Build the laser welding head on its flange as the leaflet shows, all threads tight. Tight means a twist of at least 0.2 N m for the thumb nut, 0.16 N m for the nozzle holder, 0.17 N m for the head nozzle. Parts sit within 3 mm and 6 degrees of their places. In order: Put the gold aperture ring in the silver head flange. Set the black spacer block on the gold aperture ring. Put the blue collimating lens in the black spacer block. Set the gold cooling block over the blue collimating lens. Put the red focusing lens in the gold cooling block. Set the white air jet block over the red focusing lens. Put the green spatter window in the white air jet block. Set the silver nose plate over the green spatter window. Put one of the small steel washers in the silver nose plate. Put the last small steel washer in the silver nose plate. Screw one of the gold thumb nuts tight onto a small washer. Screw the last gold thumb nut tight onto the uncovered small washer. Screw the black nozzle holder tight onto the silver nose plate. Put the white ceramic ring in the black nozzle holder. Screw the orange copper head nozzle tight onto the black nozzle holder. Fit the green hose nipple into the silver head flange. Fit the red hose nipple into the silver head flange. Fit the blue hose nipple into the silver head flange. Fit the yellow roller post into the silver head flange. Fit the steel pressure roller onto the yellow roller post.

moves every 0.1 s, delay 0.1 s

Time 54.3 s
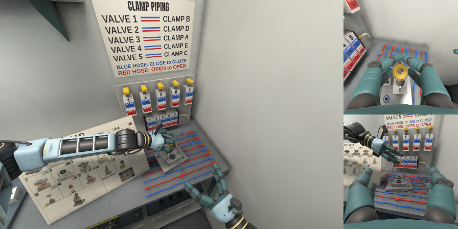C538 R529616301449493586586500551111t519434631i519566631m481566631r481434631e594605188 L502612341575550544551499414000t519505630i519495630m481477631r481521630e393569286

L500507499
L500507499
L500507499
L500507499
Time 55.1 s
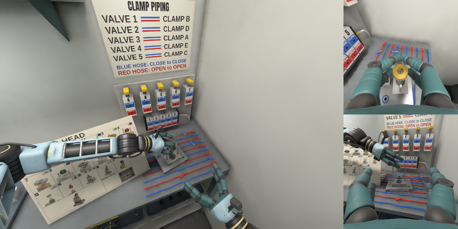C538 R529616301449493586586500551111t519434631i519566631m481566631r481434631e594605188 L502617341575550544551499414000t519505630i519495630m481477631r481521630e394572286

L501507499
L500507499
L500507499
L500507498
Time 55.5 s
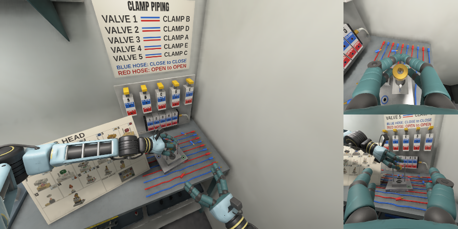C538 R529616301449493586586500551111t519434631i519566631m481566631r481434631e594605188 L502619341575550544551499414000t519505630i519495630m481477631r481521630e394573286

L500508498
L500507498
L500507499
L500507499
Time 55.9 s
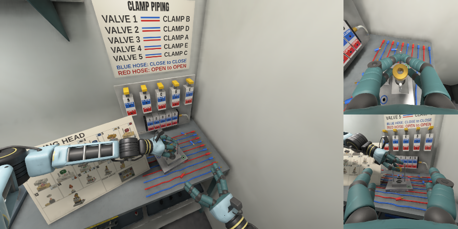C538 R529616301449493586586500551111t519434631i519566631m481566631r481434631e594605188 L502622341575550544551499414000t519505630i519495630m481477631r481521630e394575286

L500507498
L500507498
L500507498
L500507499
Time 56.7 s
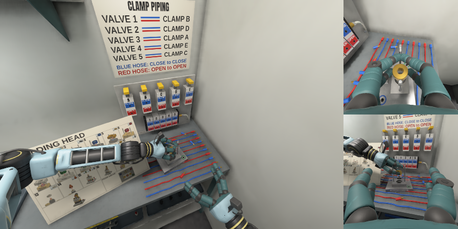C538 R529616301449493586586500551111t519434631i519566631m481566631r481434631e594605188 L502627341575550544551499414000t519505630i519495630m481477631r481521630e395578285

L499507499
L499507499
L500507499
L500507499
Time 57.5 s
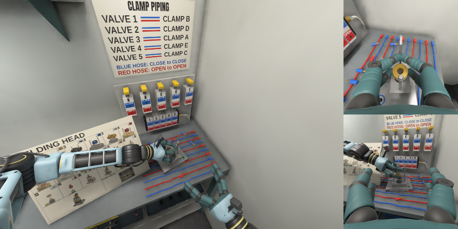C538 R529616301449493586586500551111t519434631i519566631m481566631r481434631e594605188 L502632341575550544551499414000t519505630i519495630m481477631r481521630e396581285

L501507499
L501507499e502509497
L500507499
L500508499
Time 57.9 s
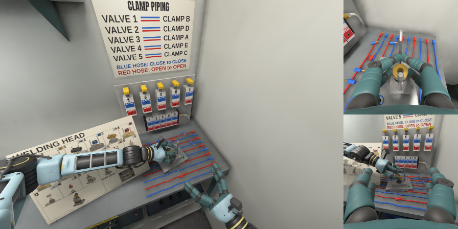C538 R529616301449493586586500551111t519434631i519566631m481566631r481434631e594605188 L502634341575550544551499414000t519505630i519495630m481477631r481521630e397584284

L500506500
L501505499e502508497
hold
hold
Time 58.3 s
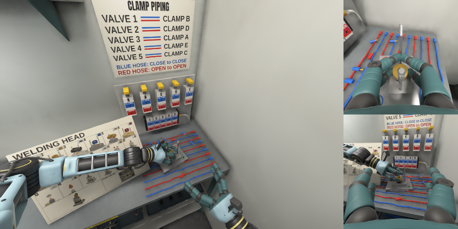C538 R529616301449493586586500551111t519434631i519566631m481566631r481434631e594605188 L503636341575550544551499414000t519505630i519495630m481477631r481521630e397586283

hold
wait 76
L499500499
L499501499
L499502499
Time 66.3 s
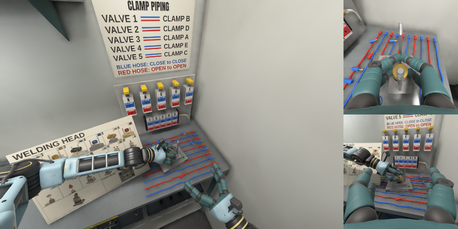C538 R529616301449493586586500551111t519434631i519566631m481566631r481434631e594605188 L503637341575550544551499414000t519505630i519495630m481477631r481521630e397586283

L500503499
hold
L500502499
hold
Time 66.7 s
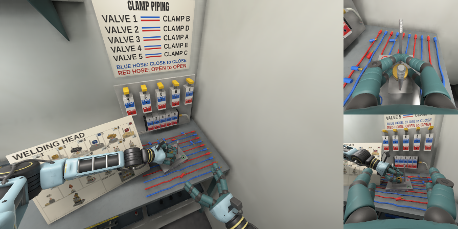C538 R529616301449493586586500551111t519434631i519566631m481566631r481434631e594605188 L502638341575550544551499414000t519505630i519495630m481477631r481521630e397586283

L500501499
L500501499e501504497
L500501499
L500501499
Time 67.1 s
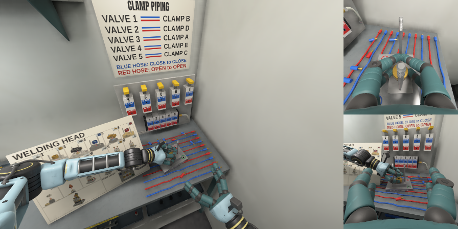C538 R529616301449493586586500551111t519434631i519566631m481566631r481434631e594605188 L502638341575550544551499414000t519505630i519495630m481477631r481521630e398588282

L500501499
L500501499
hold
L500501498
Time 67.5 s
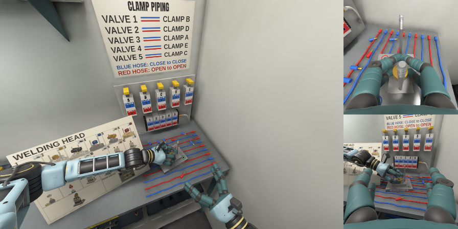C538 R529617301449493586586500551111t519434631i519566631m481566631r481434631e594605188 L502639341575550544551499414000t519505630i519495630m481477631r481521630e398588282

L500501498
L501501498
L501501499
L500502499
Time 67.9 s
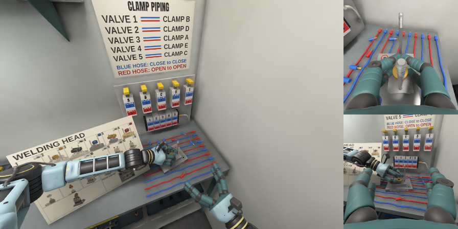C538 R529617301449493586586500551111t519434631i519566631m481566631r481434631e594605188 L503640341575549544551500414000t519505630i519495630m481477631r481521630e398589282

hold
L500500499
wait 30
Lt500484491i500526483m500529488r500471487
L500499499t500497496i500511492m500519493r500482493
Lt500514500i500489499m500503499r500498499
Lt500521502i500477501m500495501r500507501
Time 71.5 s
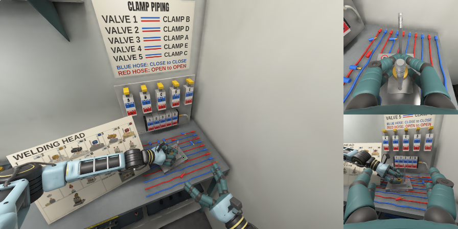C538 R529617301449493586586500551111t519434631i519566631m481566631r481434631e594605188 L503640341575550544551500414000t519506629i519495630m481477631r481522630e398589282

Lt500520502i500477502m500494500r500507500
Lr500507500
Lm500496500r500503500
Lm500499500
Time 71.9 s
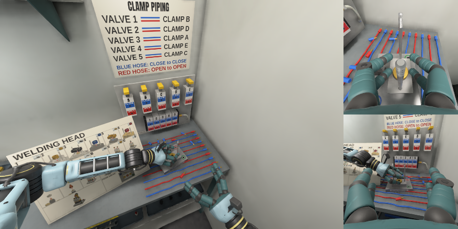C538 R529617301449493586586500551111t519434631i519566631m481566631r481434631e594605188 L503639341575550544551499414039t519528631i519473631m481471631r481529631e398588282

Lr500499500
Lm500501500
hold
L500499499
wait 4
L500495499t500502500i500498500m500499500r500501500
L499491498t500503500i500497500m500497500r500503500
L496484497t500503500i500497500
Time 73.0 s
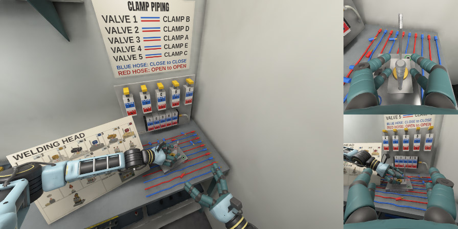C538 R529617301449493586586500551111t519434631i519566631m481566631r481434631e594605188 L502638341575550544551499414043t519529631i519471631m481471631r481529631e398588282

L494478496t500503500i500497500m500497500r500503500
L490472493
L487467490t500502500i500498500m500498500r500502500
L483464489i500498500
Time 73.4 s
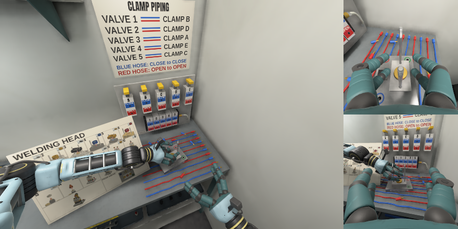C538 R529617301449493586586500551111t519434631i519566631m481566631r481434631e594605188 L500631339575550544551499414048t519532631i519468631m481468631r481532631e394583281

L482462489t500502500i500498500m500498500r500502500
L482462489500500500500
L484463488499499501500t500502500i500498500m500497500r500502500
L486467487497496503500
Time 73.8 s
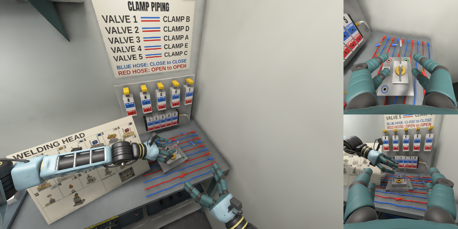C538 R529617301449493586586500551111t519434631i519566631m481566631r481434631e594605188 L495621337574550545552499414051t519534631i519467631m481467631r481533631e388575277

L490471486494493506500t500502500i500497500m500497500r500503500
L492475486491491509500
L494478486489489510500t500502500i500497500m500498500r500503500
L494481487488487511500
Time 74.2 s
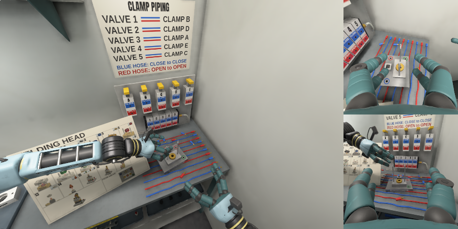C538 R529616301449493586586500551111t519434631i519566631m481566631r481434631e594605188 L491612333568557546558497418055t519536631i519464631m481464631r481536631e386571276

L495481488488487511500t500502500i500498500m500498500r500502500
L496482487488486512500
L496481487488487512500t500502500i500498500m500497500r500502500e515493523
L496481487488486512500
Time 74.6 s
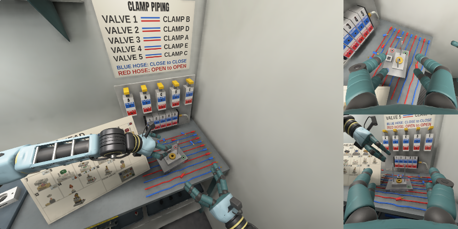C538 R529617301449493586586500551111t519434631i519566631m481566631r481434631e594605188 L489606329554570546569495428059t519538631i519463631m481463631r481538631e388570281

L496481487488486512500t500502500i500498500r500502500
L496482487488486512500i500498500
L496482487488486512500t500502500i500497500m500498500r500503500
L496482488488487512500t500502500i500498500
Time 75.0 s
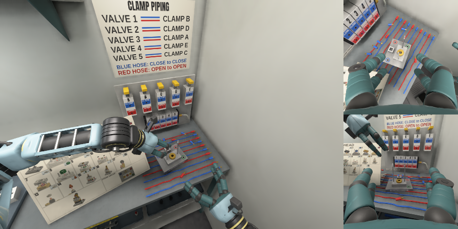C538 R529616301449493586586500551111t519434631i519566631m481566631r481434631e594605188 L487601325538582543580495440063t519540631i519461631m481461631r481539631e394567288

L496483489488486511500
L495486490487486510500
L494488491487485508500
L493491491486484506500
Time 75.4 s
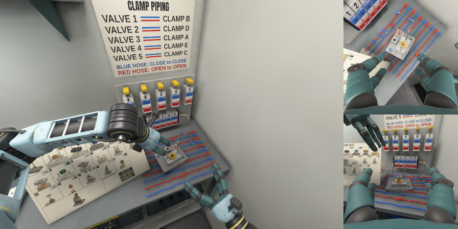C538 R529616301449493586586500551111t519434631i519566631m481566631r481434631e594605188 L485596322521591535589497454066t519541631i519459631m481459631r481541631e401564295

L493492491486484505500
L493493491486484504500
L493493492487484504500
L492493492487484503500e507490505
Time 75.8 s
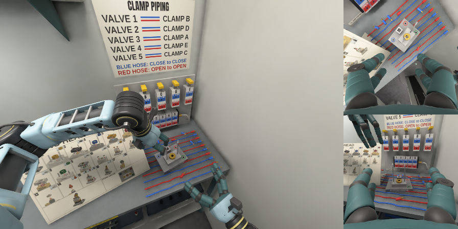C538 R529616301449493586586500551111t519434631i519566631m481566631r481434631e594605188 L483593319511597524596496471066t519541631i519459631m481459631r481541631e405563298

L492493492487484503500e504485503
Re500499501 L491493492487484503500e501481502
L491494493487485504500e501481501
Re500504500 L492495494488486503500
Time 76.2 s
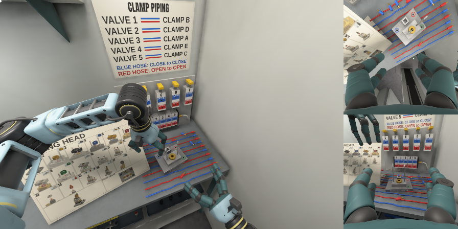C538 R529618301449493586586500551111t519434631i519566631m481566631r481434631e594605188 L481593317506599513599496486066t519541631i519459631m481459631r481541631e406559299

L494495495490488503500e502491501
Re501505499 L496497495492491502500
L497497496494493502500e500490500
Re501505499
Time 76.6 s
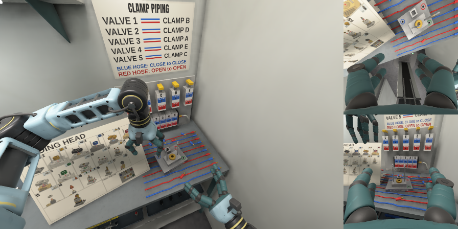C538 R529618301449493586586500551111t519434631i519566631m481566631r481434631e594605188 L479592315502600502600498499066t519541631i519459631m481459631r481541631e406558299

Le499492499
L499500499
hold
hold
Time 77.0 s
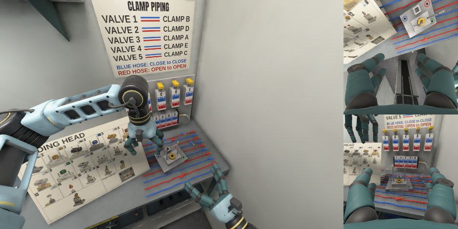C538 R529616301449493586586500551111t519434631i519566631m481566631r481434631e594605188 L478590315501600500600499502066t519541631i519459631m481459631r481541631e406554299

hold
hold
B497506500
B493515500
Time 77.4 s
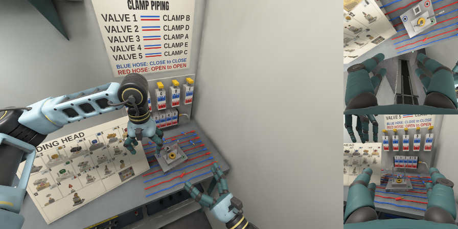C538 R529616301449493586586501551111t519434631i519566631m481566631r481434631e594605187 L478590315500600500600500502066t519541631i519459631m481459631r481541631e405553299

B488526500
B484536500
B479545499
B476552499
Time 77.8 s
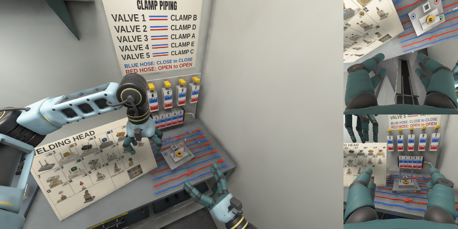C538 R528616300449493586586500551111t519434631i519566631m481566631r481434631e593605187 L478590315501600500600499502066t519541631i519459631m481459631r481541631e405553298

B474557499
B473560500
B472561500
B472560499
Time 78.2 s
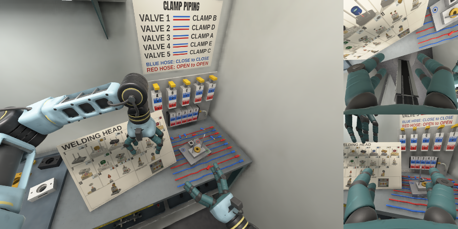C538 R529616301449493586586500551111t519434631i519566631m481566631r481434631e598605189 L478590315501600500600499502066t519541631i519459631m481459631r481541631e409553300

B474557499
B477551499
B480544500
B484535500
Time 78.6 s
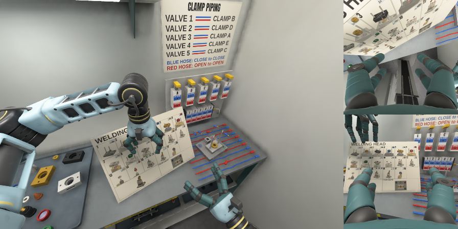C538 R530615301449493586586500551111t519434631i519566631m481566631r481434631e597605188 L479590315501600500600499502066t519541631i519459631m481459631r481541631e409554300

B488525500
B493514500
hold
hold
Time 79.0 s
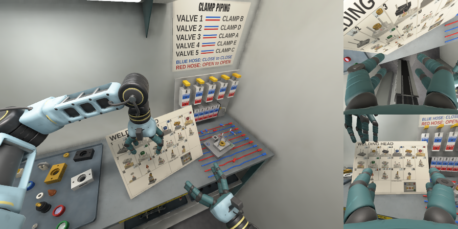C538 R530615301449493586586500551111t519434631i519566631m481566631r481434631e595605188 L479590315501600500600499502066t519541631i519459631m481459631r481541631e407554300

hold
hold
hold
hold
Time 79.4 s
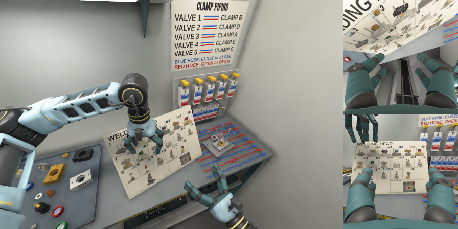C538 R529616301449493586586500551111t519434631i519566631m481566631r481434631e594605188 L478590315501600500600499502066t519541631i519459631m481459631r481541631e406554299

hold
hold
L497499498500498500500
L493498496500495500500
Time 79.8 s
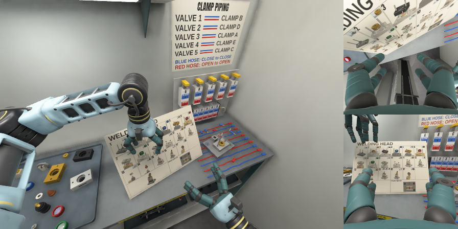C538 R529616301449493586586500551111t519434631i519566631m481566631r481434631e594605188 L478590315501600500600499502066t519541631i519459631m481459631r481541631e406554299

L486496494500492500500
L482495492500488500500
L476493491500484500500
L472492489500481500500
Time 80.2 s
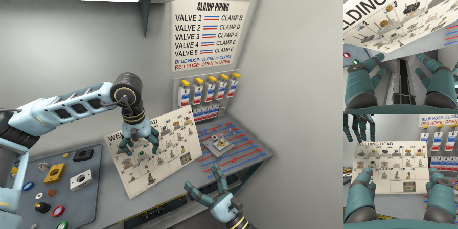C538 R529616301449493586586500551111t519434631i519566631m481566631r481434631e594605188 L472588313501600500599499516066t519541631i519459631m481459631r481541631e401553296

L468491487500479500500
L467490486500477501500
L466490485500477501500
L466490486499476501500
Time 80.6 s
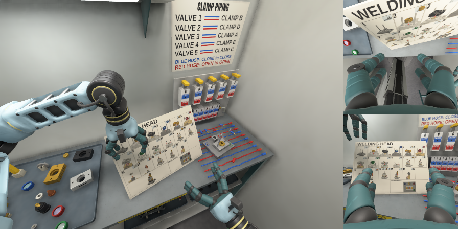C538 R529616301449493586586500551111t519434631i519566631m481566631r481434631e594605188 L463585309501600501593499537066t519541631i519459631m481459631r481541631e393553288

L465490487499476500500
L464490487499476500500
L461492488500476501500
L458494489500476501500
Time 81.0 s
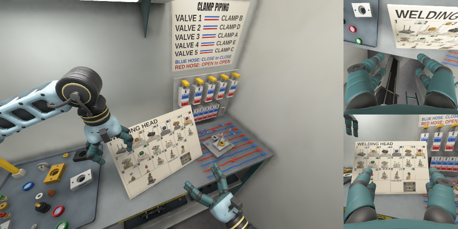C538 R529616301449493586586500551111t519434631i519566631m481566631r481434631e595605188 L451582305501600501579499562066t519541631i519459631m481459631r481541631e385552278

L453499492500476501500
L448503495499476501500
L445506497499476501500
L443507498500476501500
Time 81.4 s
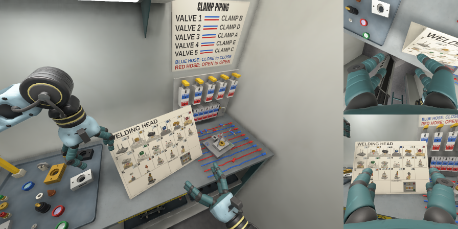C538 R529616301449493586586500551111t519434631i519566631m481566631r481434631e595605188 L435583304501600501560499580066t519541631i519459631m481459631r481541631e378553262

L442507498500476501500
L442508498500477501500
L443510502500478501500e496504459
L447514508500479501500
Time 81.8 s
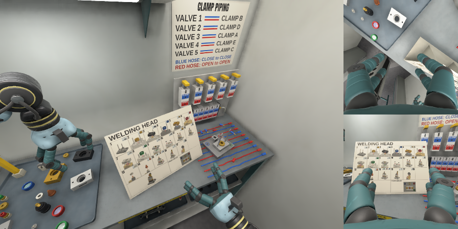C538 R529615301449493586586500551111t519434631i519566631m481566631r481434631e595605188 L419585304501600501541499591066t519541631i519459631m481459631r481541631e375554246

L453520517500481501500
L460526526500483501500
L465532533500484501500
L468535537500485501500
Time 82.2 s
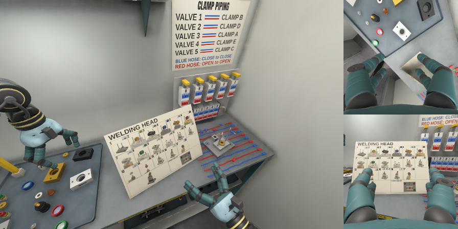C538 R529614301449493586586500551111t519434631i519566631m481566631r481434631e595605188 L404593313501600500520500598066t519541631i519459631m481459631r481541631e375553243

L469537538501485501500
L470537538501486502500
L470536536501486502500
L471536535501486502500
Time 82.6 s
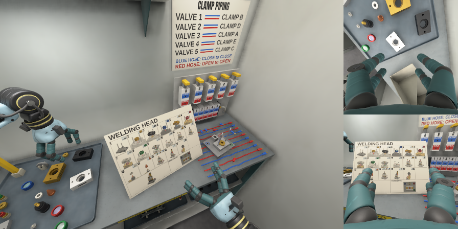C538 R529614301449493586586500551111t519434631i519566631m481566631r481434631e595605188 L394604324500600499504501600066t519541631i519459631m481459631r481541631e376554250

L472535535501486501500
L472535536502486501500
L472535536502486501500e508505531
L473535536502486501500
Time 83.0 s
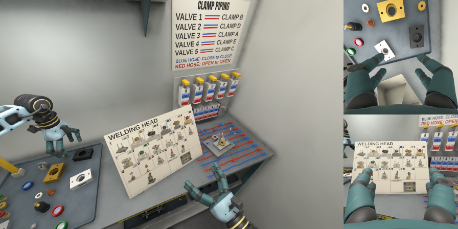C538 R529615301449493586586500551111t519434631i519566631m481566631r481434631e595605188 L385616336501600500489500599066t519541631i519459631m481459631r481541631e377557259

L476537531501488501500
L481539526501491501500
L487540518
L492537511501497502500e507507516
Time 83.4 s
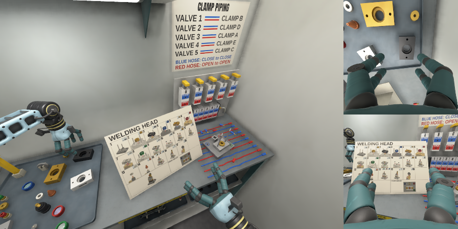C538 R529616301449493586586500551111t519434631i519566631m481566631r481434631e595605188 L379627343501600499479501598066t519541631i519459631m481459631r481541631e380561268

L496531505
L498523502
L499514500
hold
